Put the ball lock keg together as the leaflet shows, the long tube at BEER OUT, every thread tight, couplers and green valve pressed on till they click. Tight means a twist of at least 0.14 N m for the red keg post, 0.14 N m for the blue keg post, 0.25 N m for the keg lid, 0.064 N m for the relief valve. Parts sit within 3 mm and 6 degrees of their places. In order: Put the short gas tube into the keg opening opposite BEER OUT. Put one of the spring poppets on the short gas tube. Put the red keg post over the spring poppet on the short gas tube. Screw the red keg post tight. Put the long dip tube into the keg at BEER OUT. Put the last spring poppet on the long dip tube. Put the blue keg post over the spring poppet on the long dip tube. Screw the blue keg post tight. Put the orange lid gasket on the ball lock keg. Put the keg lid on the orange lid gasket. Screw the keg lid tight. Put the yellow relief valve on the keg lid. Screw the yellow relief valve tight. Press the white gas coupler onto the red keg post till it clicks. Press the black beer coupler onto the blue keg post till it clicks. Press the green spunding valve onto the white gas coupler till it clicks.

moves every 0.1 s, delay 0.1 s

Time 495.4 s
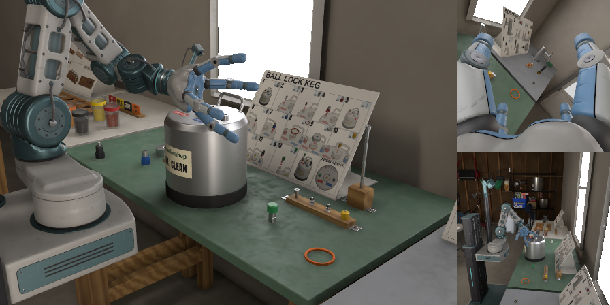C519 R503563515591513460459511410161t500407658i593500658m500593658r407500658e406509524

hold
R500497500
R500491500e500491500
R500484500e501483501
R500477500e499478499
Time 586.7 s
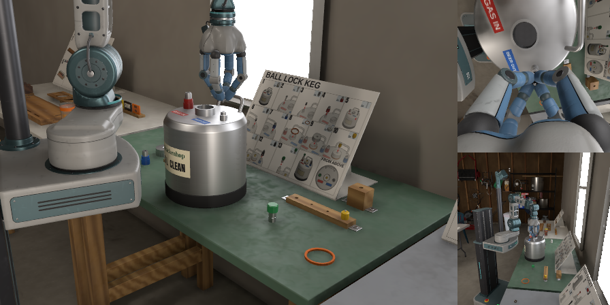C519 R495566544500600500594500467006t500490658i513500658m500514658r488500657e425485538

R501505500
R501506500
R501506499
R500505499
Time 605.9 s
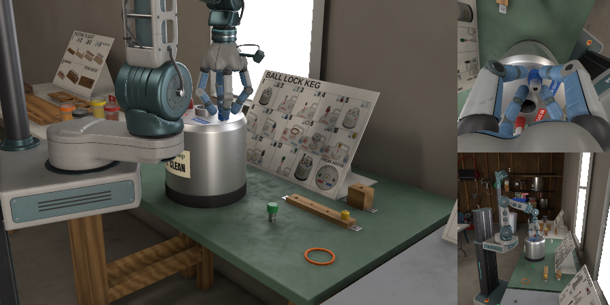C519 R496576544499600500404499472032t500474657i525500657m500525657r474500657e463485486

R500500499500462499500
R500500500501477499500t500504500i496500500m500496500r505500500
R500500500501490500500t500504500i496500500m500501500r505500500
Rt500504500i501500500m500501500r505500500
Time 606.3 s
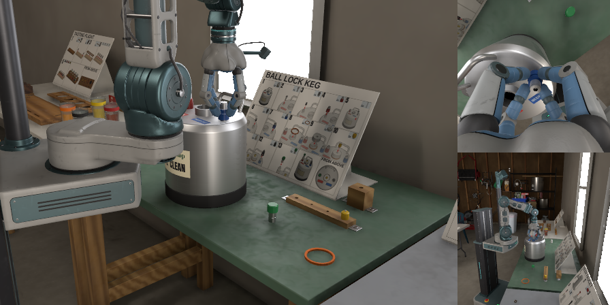C519 R495576544500600500428500431024t500479657i523500657m500522657r479500658e463485485

Rt500504500i501500500r505500500
R500500501500501500500t500502500r500500499
R500500500500510500500t500503498i491500496m500493497r507500496
R500500500500523500500t500507496i484500493m500486494r513500493
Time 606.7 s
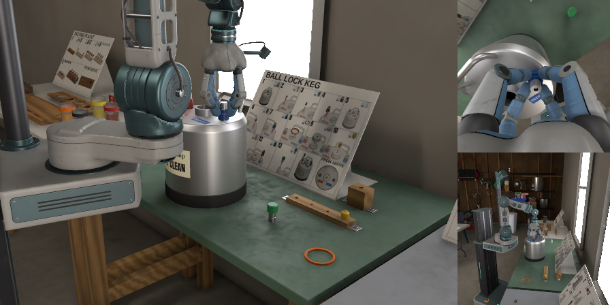C519 R496576544500600500427500431023t500482658i523500658m500523657r482500658e463485485

R500500500500539500500t500503498i490500496m500492497r508500497
R500500500500551500500t500504498i490500496m500493497
R499500500499557500500i489500496m500492497r508500496
R499500500500559500500t500505497i488500495m500491496r510500495
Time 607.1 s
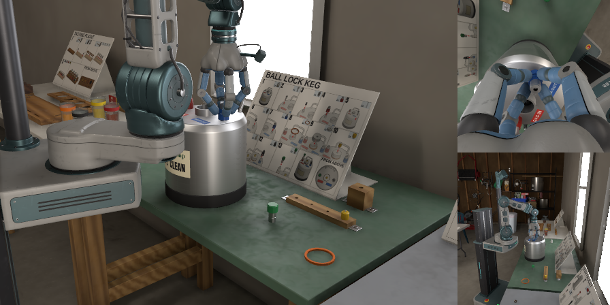C519 R496576544500600500403500476019t500483657i521500657m500521657r483500657e462485485

R499500500500559500500t500506497i487500495m500490496r511500495
R498500501500558501500t500507496i486500493m500489495r512500494e502500500
R498500501500558501500t500508496i485500493m500488494r513500493
R498500501500559500500t500509496i484500492r514500493
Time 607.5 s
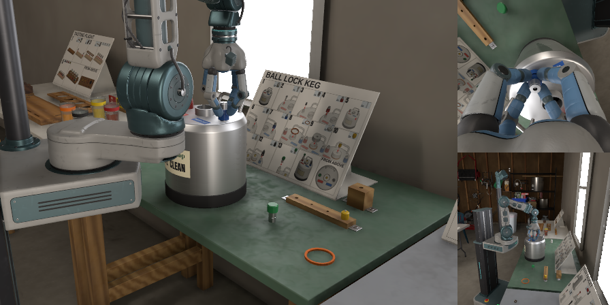C519 R496576544500600500426500567018t500482656i521500657m500520656r484500657e462485485

R498500502500559500500t500510496i483500492m501487494r516500492
R498500502500558500500t500510495i482500491m501486493r517500491
R498500503501558500500t500511494i481499490m501485492r518499490
R498500503501559500500t500512494i480499489m501483491r519499489
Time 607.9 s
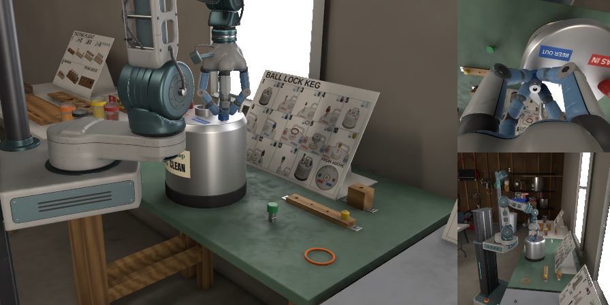C519 R496576543500600500503500600018t500483656i520500657m500519656r483500657e462485485

R499500504501559500500i479499489m501483491r521499488
R499500504500558500500
R499500504500558500500
R500500504501558500500e500500502
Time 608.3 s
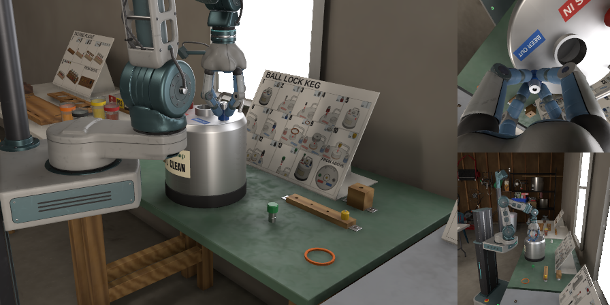C519 R496576543500600499579500562017t500483656i519500656m500519656r483500657e460486486

R500500504501558500500e500500501
R500500504501559500500t500512494i479499489m501482491r521499488
R501500504501559500500i479499489r521499488
R501500504501559499500i479499489r521499488
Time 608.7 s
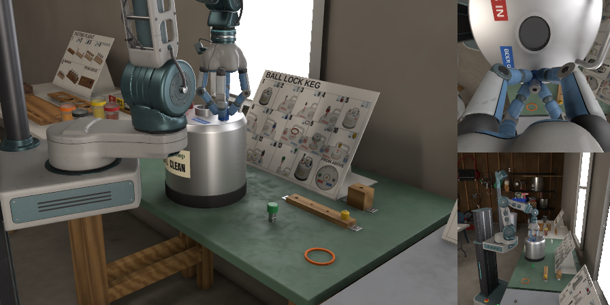C519 R495576543499600499598500480017t500483656i519500656m500520656r483500657e460486487

R501500503501559499500i480498489r521498488
R502500503500559499500i479498489r521498488
R502500503500559500500i479498489r521498488
R502500502501558500500t500511494i481498490m500483491r519498489e495501504
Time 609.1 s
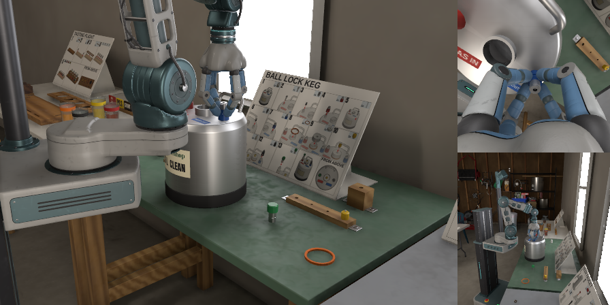C519 R495576544500600499548499412017t500484656i519500657m500520656r483500657e457486488

R501500502501550499500t500505498i491499496m500492497r509499496
R501500501500539499500t500499500i501500500m500501500r499500500
R501500501500521500500t500497500i503500500m500503500r497500500
R501501501500503500500t500495500i504500500m500504500r495500500
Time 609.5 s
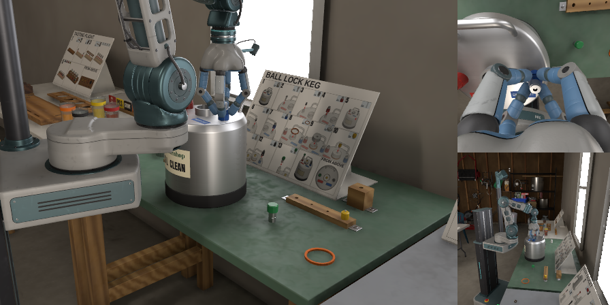C519 R495576544500600500483500401020t500482656i521500657m500521657r482500657e455487490

R501501500500484500500i504500500m500504500
R500500500500469500500i502500500r497500500
R500500500500456500500t500498500m500501500r496500500
R500500500500448500500t500497501i501500500
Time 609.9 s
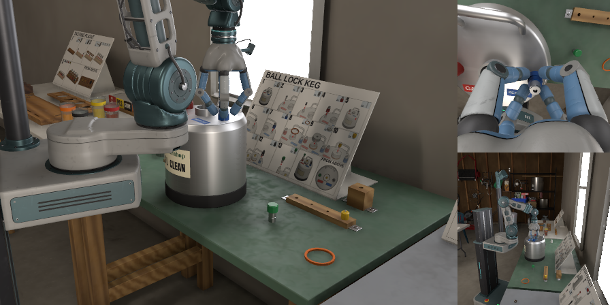C519 R495576544500600500513500401029t500478656i524500657m500525657r478500657e455487490

R500500500501444500500t500497501r497500500
R500500500501443500500
R500500500500443500500t500498500
R500500500500443500500t500499500
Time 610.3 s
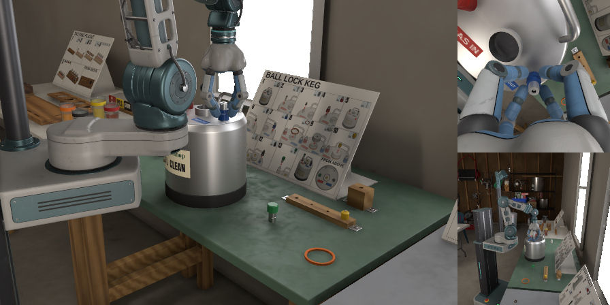C519 R495576544500600500582500442032t500475657i525500657m500526657r475500657e458486488

R500500500500443500500
R500499499500443500500m500501500
R500500500500442500500
R500500500500442500500
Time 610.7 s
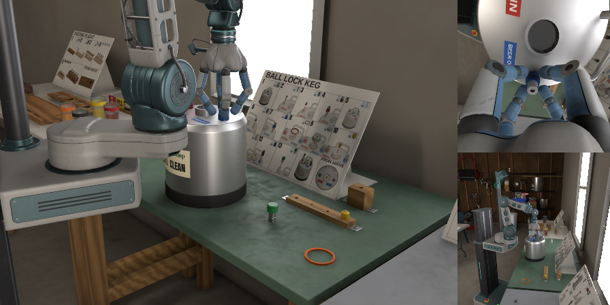C519 R495576544500600500597500523033t500474657i525500657m500526657r475500657e459486487

R500500500500443500500
R500500500500443500500
R500500500500443500500
R500500500500443500500
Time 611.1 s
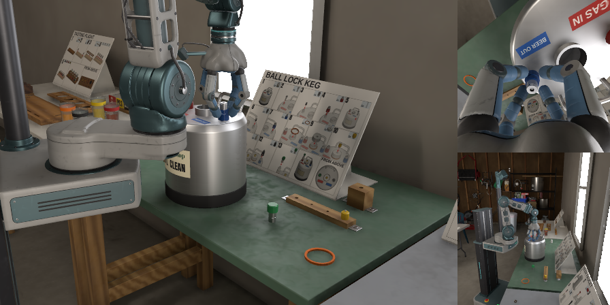C519 R495576544500600500547500588033t500474657i525500657m500526657r474500657e461485486

R500500500500443500500
R500500500500443500500
R500500500500443500500
R500500500500442499500
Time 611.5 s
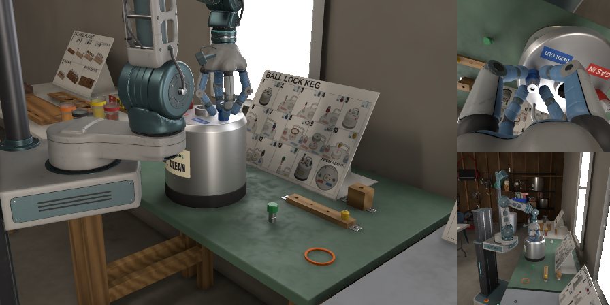C519 R495576544499600500465500594033t500474657i525500657m500526657r474500657e462485486

R500500500500442499500
R500500500500443500500
R500500500500443500500
R500500500500443500500
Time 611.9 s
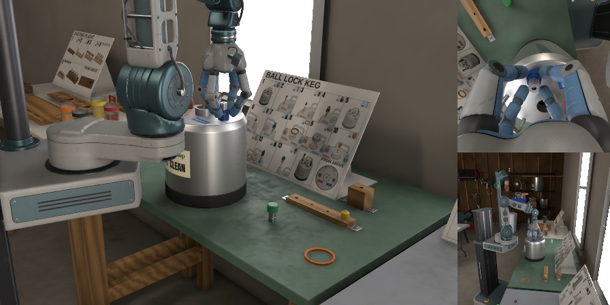C519 R495576544500600500406500535033t500474657i525500657m500526657r474500657e462485486

R500499500500443500500
R500500500500443500500t500502500i499500500m500498500r502500500
R500500500500450500500t500504500i496500500m500496500r504500500
R500500500500462500500t500504500r504500500
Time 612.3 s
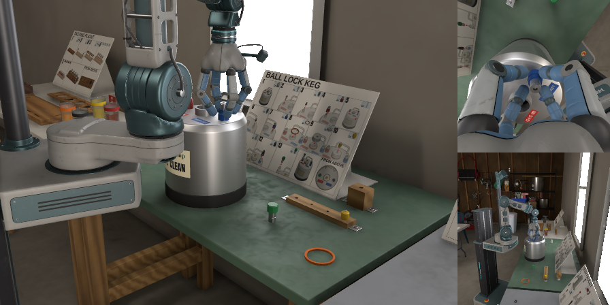C519 R495576544500600500411500454032t500475657i525500657m500526657r475500657e463485486

R500500500500477500500t500504500i496500500m500496500r504500500
Rt500504500i501500500m500496500r504500500
R500500500501498500500t500504500m500496500r504500500
Rt500504500m500501500r504500500
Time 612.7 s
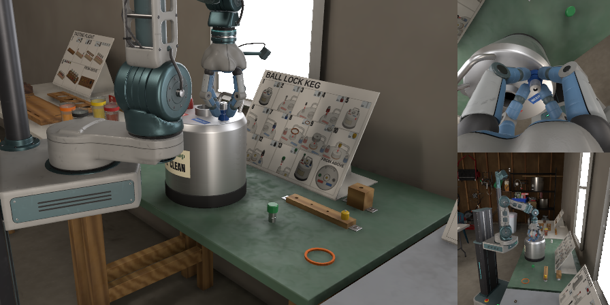C519 R495576544500600500428499431023t500480657i523500657m500522657r480500657e463485486

Rt500499500r504500500
Rt500501500i499500500m500498500r501500500
R500500500500510500500t500505497i492500497m500489496r507500496
R500500500500524500500m500490496r507500496
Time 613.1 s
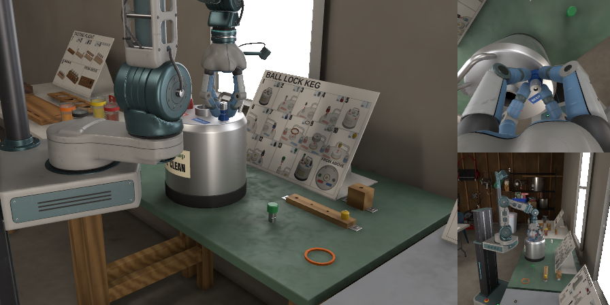C519 R495576544500600500427500432022t500481658i524500657m500522658r482500658e463485485

R500501500499539500500
R500501500499550500500t500505498i492500497m500492496r507500497
R500500500500556500500t500506498i491500496m500491496r508500496
R500500500500559500500i490500496m500490496r509500496
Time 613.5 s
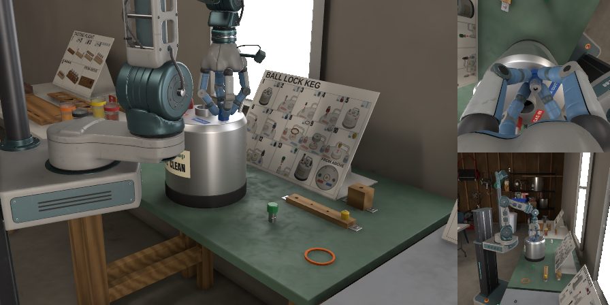C519 R496576544500600500401500486019t500482657i522500657m500520657r484500656e463485486

R499500500500559500500t500508497i489500495m500489495r510500495e502500499
R498500500500559500500t500509496i487500495m500488495r511500495
R498500500500558500500i486500493m500487494r512500494
R498501501500558501500t500510495i485500493m500486493r513500493
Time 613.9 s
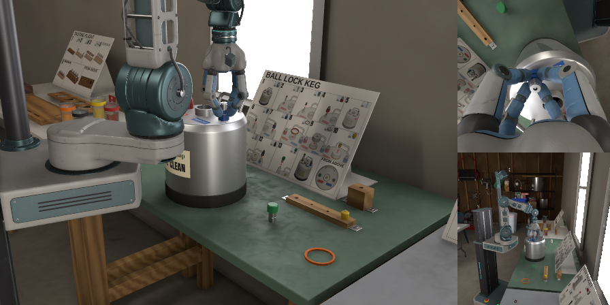C519 R496576544501600500426500568018t500482657i522500657m500519657r484500657e463485485

R498501501500558501500t500511494m500485492r514499492
R498500502500558500500t500512494i484499492m500484492r515499492
R497500502500559500500t500512494i482499491m500483491r516499491
R497500503500559500500t500513493i481499490m500482490r517499490
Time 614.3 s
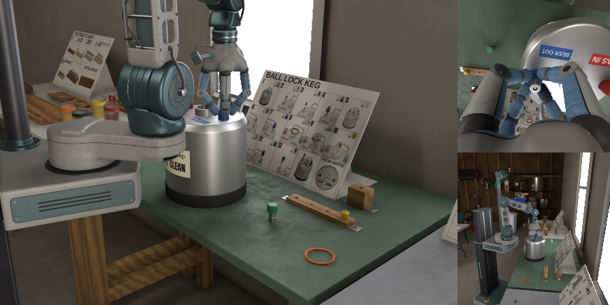C519 R496576543500600499504501600017t500482657i521500657m500519657r484500656e462485486

R498500503501558500500t500514493i480499490m500481490r519499490
R498500504501557500500i480499489m500480489r519499489
R498500505501558500500
R499500505500558500500
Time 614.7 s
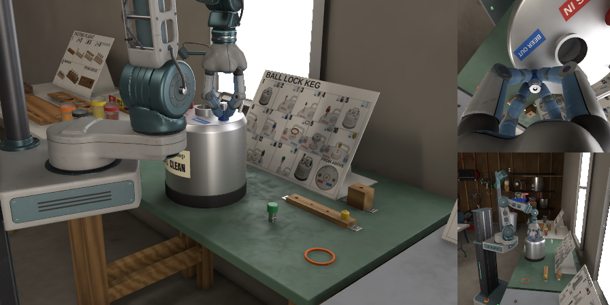C519 R496576543500600500579500562017t500483657i521500656m500519657r484500656e461485486

R499500505500558500500i480499490r519499489e500500502
R499500504501558500500i480499490r519499489
R500500504501558499500t500514493i481499490r519499489
R500500504501559500500i480498490r519498490
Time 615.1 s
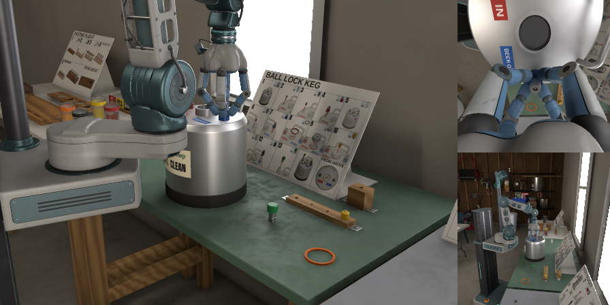C519 R495576543500600499598500480017t500483656i521500656m500519657r484500656e460486487

R501500504501559500500i480498490r519498490
R501500503501559499500i480498489r519498489
R501500503500559499500i480498489r519498489
R502500502500558500500t500512494i482499491m499481490r517499491
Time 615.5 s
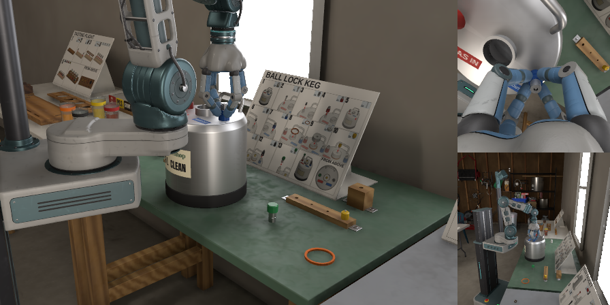C519 R495576544500600500548500412017t500484656i521500656m500519657r484500656e457486488

R502500502501550500500t500505497i491499496m500491496r508499496e497500504
R501500501501539499500t500499500i501500500m500501500r499500500
R501500500500521499500t500497500i503500500m500502500r497500500
R501501501500503500500t500496500i504500500m500505500r495500500
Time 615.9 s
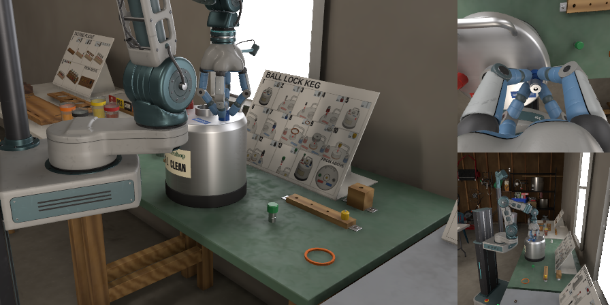C519 R495576544500600500484500401020t500482657i522500657m500521657r483500657e455487489

R501501500500484500500t500493500i506500500m500506500r492500500
R501500500500469500500m500506500
R500500500500458500500i501500501r495500501
R500500500500450500500t500498501m500500501
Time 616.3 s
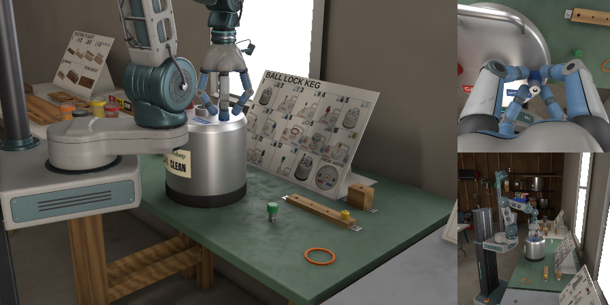C519 R496576544500600500513500401033t500475657i528500657m500527657r476500657e456486489

R500500499500447500500i498500500m500499500
R500500500500447500500m500498500
R500500500500447500500i499500500
R500500500500446501500
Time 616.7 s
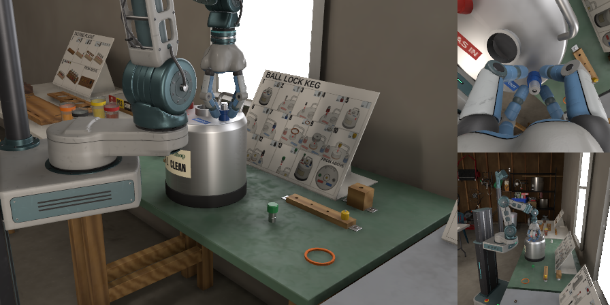C519 R496576544500600500579500438034t500474658i526500657m500527657r474500657e458486488

R500500500500446501500
R500500500500446500500
R500500500500447500500
R500499500500447500500
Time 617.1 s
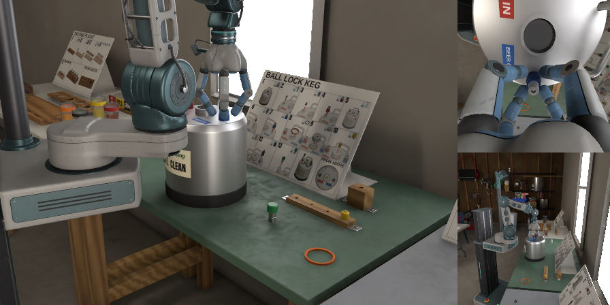C519 R495576544500600500599500513033t500474658i526500658m500526657r474500658e460485487

R500499500500446500500
R500500500500446500500
R500501500500447500500
R500500500500447500500
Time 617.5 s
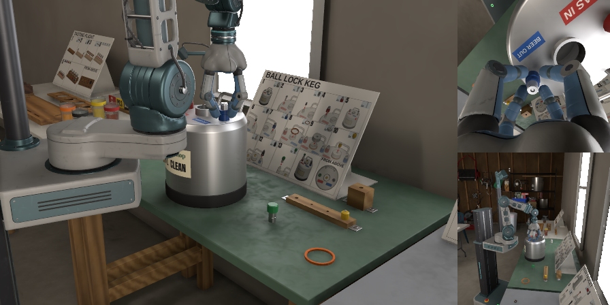C519 R495576544500600500560500580033t500474658i526500658m500526657r474500658e461485486

R500500500500447500500
R500500500500446500500
R500500500500446500500
R500500500500447500500t500503500i497500500m500498500r503500500
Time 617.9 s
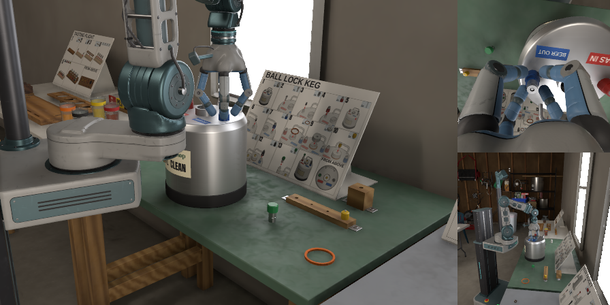C519 R495576544500600500495500600033t500474658i526500658m500526657r474500658e462485486

R500500500500454500500t500505500i495500500m500495500r505500500
R500500501500463500500t500505500i495500500r505500500
R500500500500477500500i495500500m500495500r505500500
R500500500500490500500t500500499i495500500m500495500r505500500
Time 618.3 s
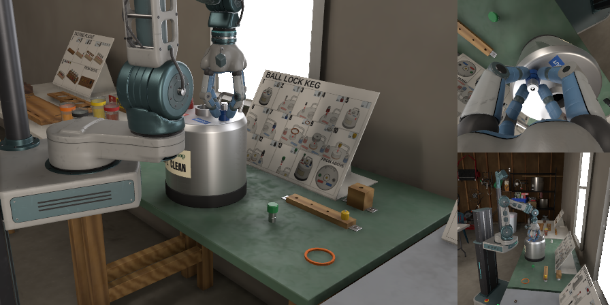C519 R496576544500600500430500572026t500477658i522500658m500522657r479500658e462485486

Ri497500500m500495500r501500500
Ri500500499m500495500
R500500500500501500500t500503499i495500498m500498499r505500498
R500500500500510500500t500510496i485500493m500489494r516500493
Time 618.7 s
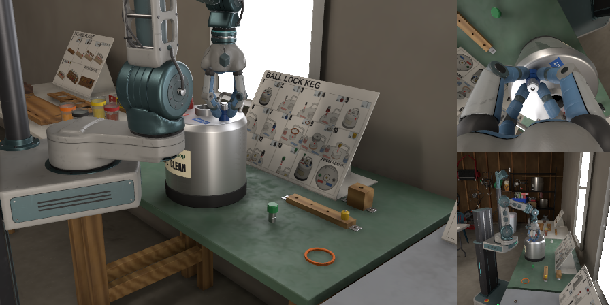C519 R495576544500600500427500568023t500477657i521500658m500518658r479500658e462485486

R500500500500523500500t500515493i477500488m500480488r524500487
R500501500500539500500t500512494i480500489m500483490r520500489
R500501500500551500500t500512494i480500489m500483490r521500488
R499500500500557500500t500512494i479500488m500482490r521500488e501500500
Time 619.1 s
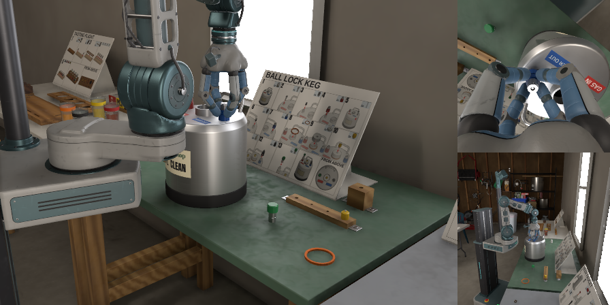C519 R496576544500600500461500592018t500479656i518500657m500516656r482500657e462485486

R499500500500559500500t500513494i478500488m500481489r523500487
R499500500500559500500t500514493i477500487r524500486
R498500500500558501500i476500486m500479487r525500485
R498500500500558501500t500515493i475500486m500478487r526500485
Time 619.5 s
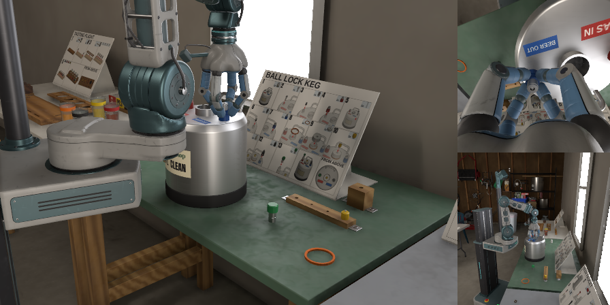C519 R496576544501600500545500589017t500480656i518500657m500516656r482500657e462485486

R498500500500559501500t500516492i474500485m500477486r527500484
R498500500500559500500i473500484m500476485r528500483
R497500501500558500500
R497500501500558500500
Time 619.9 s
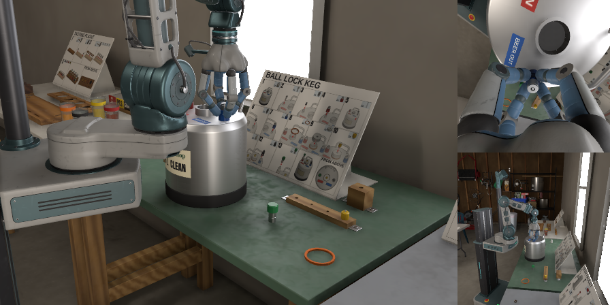C519 R496576544501600500597499523017t500480656i518500657m500516656r482500657e460485487

R497500501500558501500e499501501
R497500502500548500500
R497500502501534500500
R497500502501526500500
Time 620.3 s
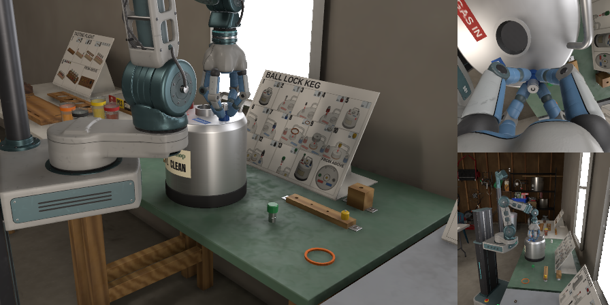C519 R496576544500600499586499449017t500481656i518500657m500516656r482500657e459486487

R498500502500523500500m500474484
R498500503500522500500
R498500503501523500500
R498500502501523500500
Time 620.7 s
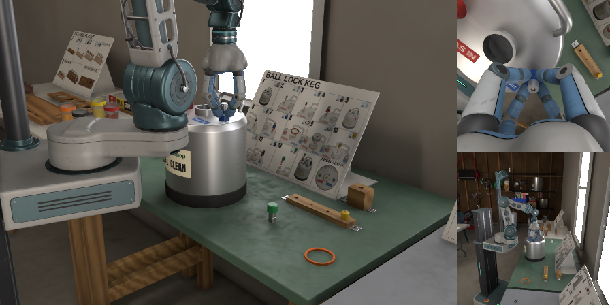C519 R496576544500600500563499423017t500481656i518500657m500517657r482500657e458486488

R498501502500523500500
R498501503500524500500
R498500502500524500500
R500500500500496500500
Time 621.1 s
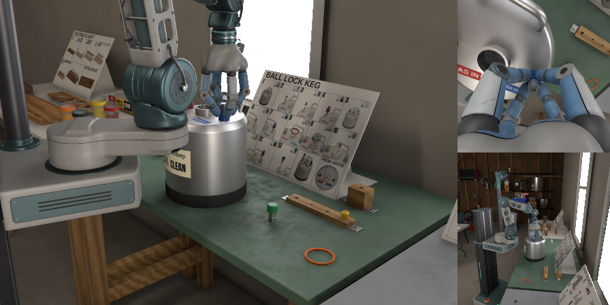C519 R496576544500600500533499406017t500481656i518500657m500518657r482500657e457486488

R500500501
hold
hold
Rt500514493m500473482
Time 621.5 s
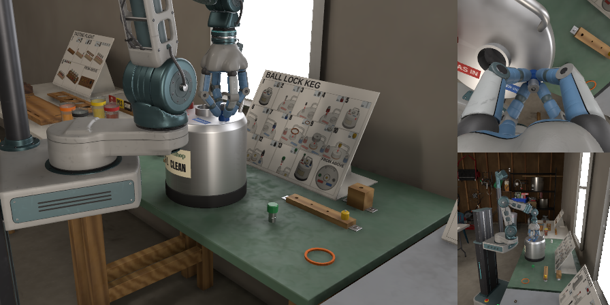C519 R496576544501600499541499409017t500481656i518500657m500517657r482500657e457486488

Rt500510495i479500488m500479488r522500488
R500500501500503500500t500504499i492500497m500492497r508500497
R500497501500505500500t500499500i501500500m500501500r499500500
R500488501500504500500t500497500i503500500m500503500r497500500
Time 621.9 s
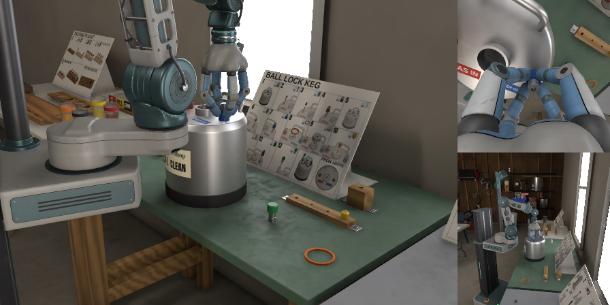C519 R496576544501600499538499408019t500480656i519500658m500518657r481500658e457486488

R501478499501501499500t500500499i499500499m500500499r500500499
R507468487505496496500t500499499i501500499m500500499r500500499
R515467474508491492500t500489501i512500500m500512500r488500500
R523478461511487486500t500475501i525500500m500525500r475500500
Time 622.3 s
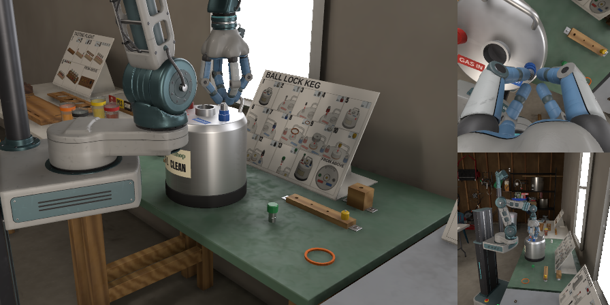C519 R498566541505600504540502408022t500479656i520500657m500520657r480500657e454488483

R528494456511485482500i524500500m500525500r476500500
R529508455505483484500t500486501m500517500
R530518456498482487500
R529526460493482490500e498491500
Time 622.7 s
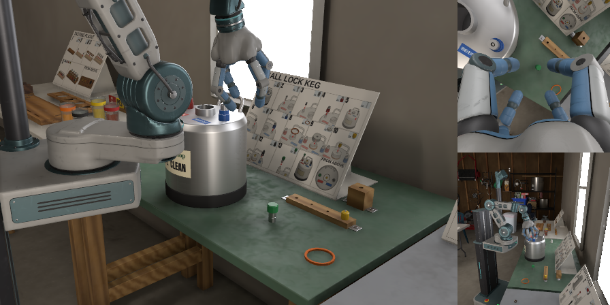C519 R510564523524595519561501421071t500455657i544500657m500544657r456500657e440493467

R528531462491481492500e512486500
R526535463490480493500e523484500
R525537465489479494500e529487501
R524539468489479494500e534491503
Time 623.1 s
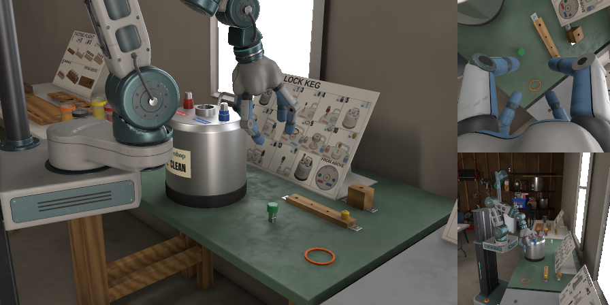C519 R523578507530594515580484442072t500454658i546500657m500546657r454500657e443487467

R524541470489479494500e538496503
R523543470490480495500e540502503
R522544471490481496500e542508505
R522545473490481500500e547514506
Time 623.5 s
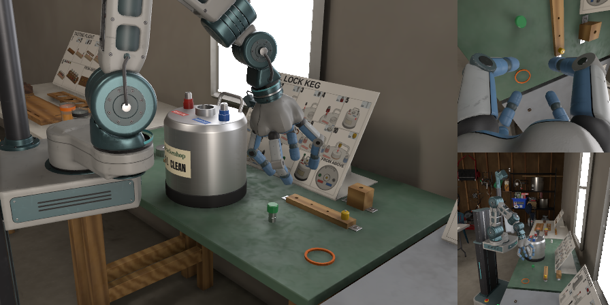C519 R533596493533594510592471472072t500454658i546500657m500546657r454500657e459485469

R522546475490482505500
R522546476491484515500
R521543478492487522500
R517536483494490520500
